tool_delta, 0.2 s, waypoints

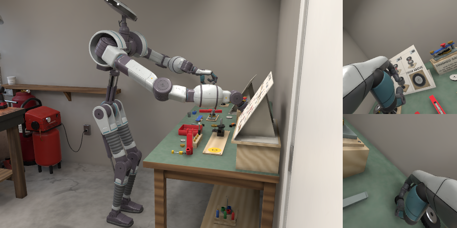R 508 598 1886, 2 100 -1, 100 -2 1, 0, tips 24 43 133, 28 72 135, 9 54 84. L 320 403 2451, 45 89 -2, -89 45 4, 7, tips 24 -39 134, 27 -77 135, 9 -54 93. Base. Camera 1455, 0 25 97, 100 0 0

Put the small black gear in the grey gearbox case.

R500500500t501511495i501491495m500500497 L500500500500500500499t500500499i500500500m500500500 B500500500
